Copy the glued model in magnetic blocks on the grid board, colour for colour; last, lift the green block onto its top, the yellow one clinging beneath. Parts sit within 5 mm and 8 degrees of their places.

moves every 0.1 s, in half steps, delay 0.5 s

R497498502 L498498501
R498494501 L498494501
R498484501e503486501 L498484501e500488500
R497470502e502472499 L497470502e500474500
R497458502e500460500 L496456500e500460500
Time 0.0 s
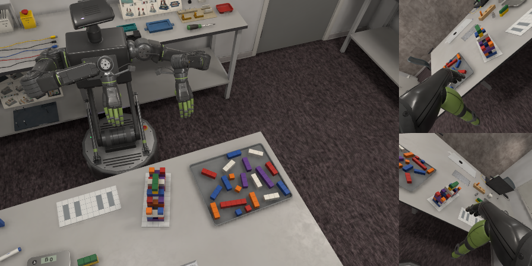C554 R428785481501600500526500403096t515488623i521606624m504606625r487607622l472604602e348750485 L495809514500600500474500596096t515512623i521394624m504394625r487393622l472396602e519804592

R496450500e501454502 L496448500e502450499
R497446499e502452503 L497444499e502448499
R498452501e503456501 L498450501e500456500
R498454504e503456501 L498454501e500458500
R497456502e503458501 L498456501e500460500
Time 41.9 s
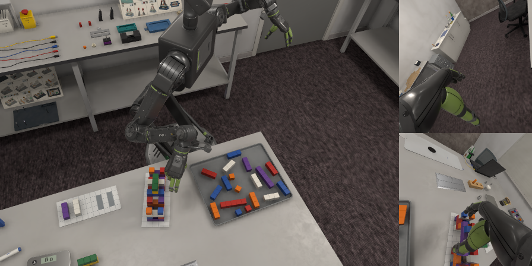C554 R500814416499600499469499405084t515497625i524596625m506596625r490540566l479539560e449806469 L617773605501600500409500541096t515512623i521394624m504394625r487393622l472396602e573769673

R631534518502468499500
R632534520499470498500
R632534520499470498500
R629534519499468498500
R629534519501468497500
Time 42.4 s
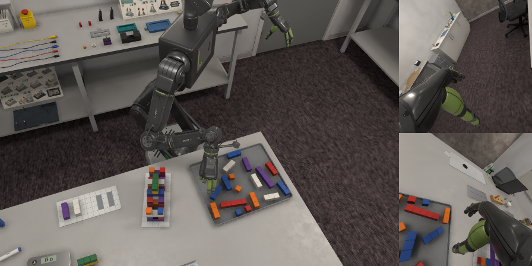C554 R535823421500600499497499400084t515497625i524596625m506596625r490540566l479539560e468808461 L618773604500600500409500541096t515512623i521394624m504394625r487393622l472396602e573769673

R629534519501470497500
R629534519499472498500
R629534519499476498500
R628534517498482497500
R621532517498488497500
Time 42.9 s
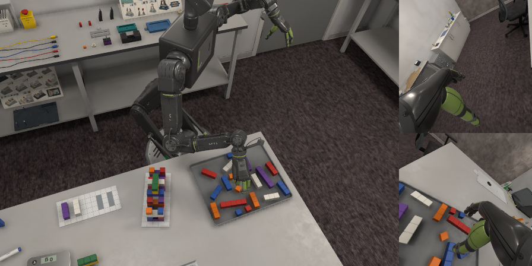C554 R571833426499600500525500403084t515497625i524596625m506596625r490540566l479539560e492810461 L618773604500600500409500541096t515512623i521394624m504394625r487393622l472396602e573769673

R610532514499492498500
R579530510499496498500
R545526505
R516516499
R503506498
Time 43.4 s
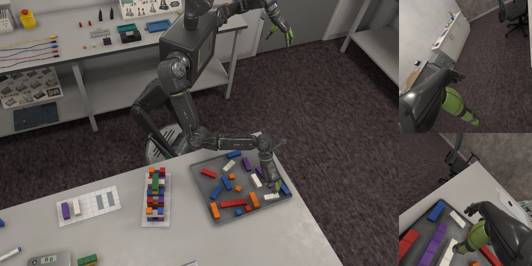C554 R602841431500600500545501411084t515497625i524596625m506596625r490540566l479539560e519805467 L618773604500600500409500541096t515512623i521394624m504394625r487393622l472396602e573769673

hold
R497498499
hold
R497502499
R496518498
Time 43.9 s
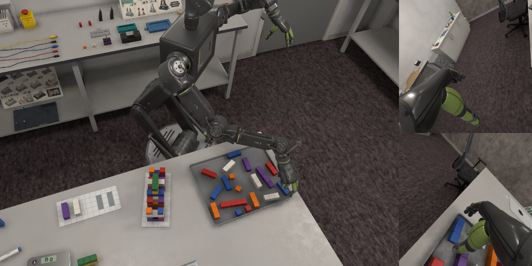C554 R624849435500600500550500413084t515497625i524596625m506596625r490540566l479539560e537795475 L618773605500600500409500541096t515512623i521394624m504394625r487393622l472396602e573769673

R494534499
R496538500
R497530499
R499516498
hold
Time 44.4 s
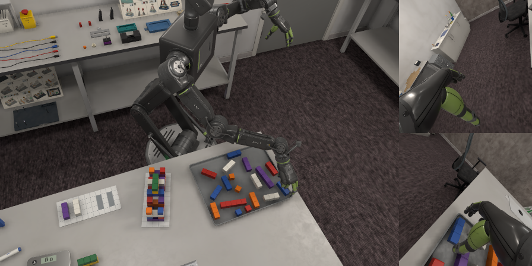C554 R624850434500600500550500413084t515497625i524596625m506596625r490540566l479539560e537795475 L618773605500600500409500541096t515512623i521394624m504394625r487393622l472396602e573769673

hold
hold
hold
hold
R494498499
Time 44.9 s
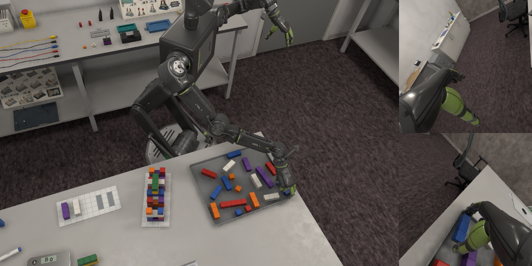C554 R624858434500600500550500413084t515497625i524596625m506596625r490540566l479539560e539795477 L618773605500600500409500541096t515512623i521394624m504394625r487393622l472396602e573769673

R493498500
hold
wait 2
Rt500504500i500494500m500495500
R497498499
Rt500504500i500494500m500495500
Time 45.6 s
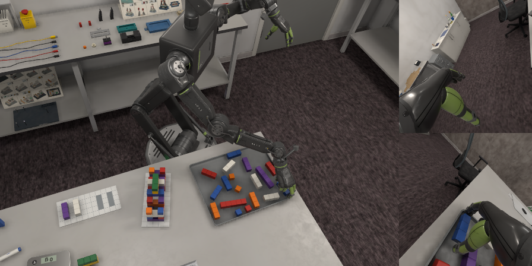C554 R624858434500600500550500413084t515497625i524596625m506596625r490540566l479539560e538795477 L618773605500600500409500542096t515512623i521394624m504394625r487393622l472396602e573769673

Rt500504499i500494500m500495500
Ri500494500m500495500
Rt500499500i500499500m500499500
Rt500512501i500495500m500496500r500500499l500500499
Rt501525500i499489500m500491499r500500497l501500498
Rt502536497i499483500m500485498l501500497
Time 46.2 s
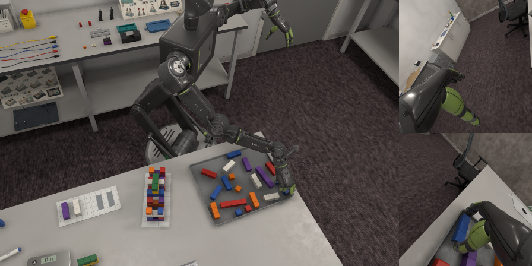C554 R624858434500600500550500413074t515501625i524590625m506590625r490540566l479539560e538796477 L618773605500600500409500541096t515512623i521394624m504394625r487393622l472396602e573769673

Ri499483499r500500497
R497494499t502534496i499482499m500483498r500500497l501501497
R497482499r500500497
R497468499r500500497l500500498
R497458499r500501497l500500498
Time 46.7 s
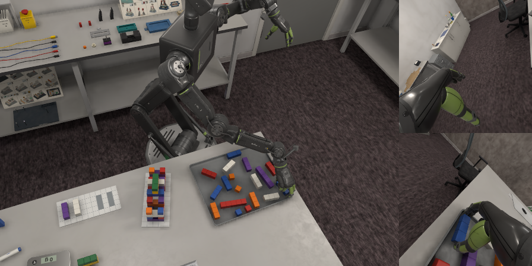C554 R624858434500600500550500413070t515503625i524588625m506588625r490540564l479539558e538796477 L618773605500600500409500541096t515512623i521394624m504394625r487393622l472396602e573769673

R488454500e483504480
R468448498e462516472
R440448495r500501498l500501498
R405456491
R382464488
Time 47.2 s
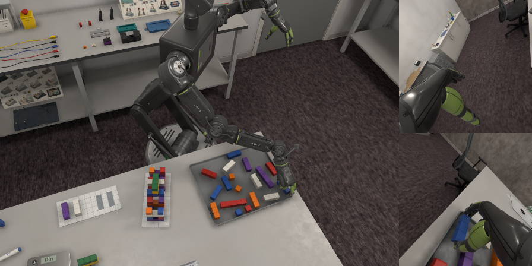C554 R624854434501600500550499413069t515504625i524588625m506588625r490540560l479539554e537796476 L618773605500600500409500541096t515512623i521394624m504394625r487393622l472396602e573769673

R372466487503502501500r499501499l500501499
R372464487
R372464487501504502500
R373466484e388498468
R373466484501504502500
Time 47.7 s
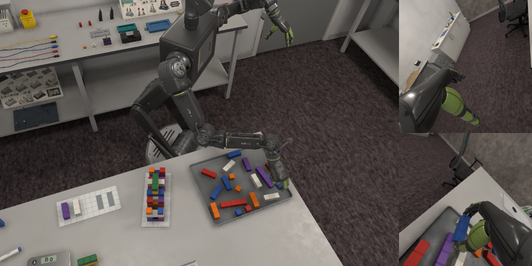C554 R609842433501600499550499413069t515504625i524588625m506588625r490541557l479541551e523803468 L618773605500600500409500542096t515512623i521394624m504394625r487393622l472396602e573769673

R371464485
R372464487503504501500
R372464487
R372464487501504502500
R374464486
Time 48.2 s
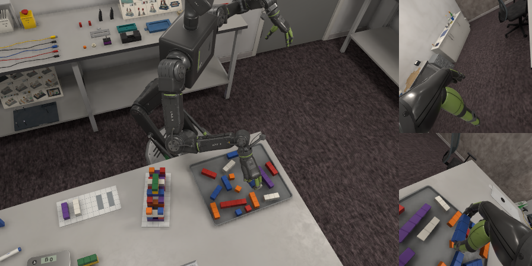C554 R575832430501600499548499412069t515504625i524588625m506588625r490542556l478542551e492808460 L618773605500600500409500542096t515512623i521394624m504394625r487393622l472396602e573769673

R373464484501504502500
R374464486500504500500
R374464486500504500500
R372464487499504503500
R374464486499504503500
